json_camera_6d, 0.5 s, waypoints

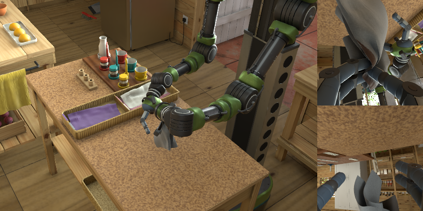R 1 98 1582, 24 90 -37, 96 -16 25, 79, tips 0 -49 145, 12 48 147, -12 47 146. L 45 42 1406, 14 12 98, -82 -54 18, 0, tips 0 5 141, 12 -7 145, -12 -8 144. Base. Camera 1183, 3 -79 -61
{"right": {"position": [0.001, 0.098, 1.582], "rotation": [-0.167, 0.417, 0.893, 0.955, -0.156, 0.252], "gripper": 0.079, "thumb": [0.000, -0.049, 0.145], "index": [0.012, 0.048, 0.147], "middle": [-0.012, 0.047, 0.146]}, "left": {"position": [0.045, 0.042, 1.406], "rotation": [-0.548, 0.836, -0.020, -0.824, -0.535, 0.184], "gripper": 0.000, "thumb": [0.000, 0.005, 0.141], "index": [0.012, -0.007, 0.145], "middle": [-0.012, -0.008, 0.144]}, "base": [0.000, 0.000, 0.000]}

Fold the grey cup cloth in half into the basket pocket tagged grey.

{"right": {"position": [-0.008, 0.119, 1.567], "rotation": [-0.180, 0.418, 0.890, 0.945, -0.177, 0.275], "gripper": 0.079, "thumb": [0.000, -0.049, 0.145], "index": [0.012, 0.048, 0.147], "middle": [-0.012, 0.048, 0.146]}, "left": {"position": [0.045, 0.042, 1.406], "rotation": [-0.548, 0.836, -0.020, -0.824, -0.536, 0.184], "gripper": 0.000, "thumb": [0.000, -0.007, 0.135], "index": [0.012, 0.004, 0.139], "middle": [-0.012, 0.003, 0.140]}, "base": [0.000, 0.000, 0.000]}
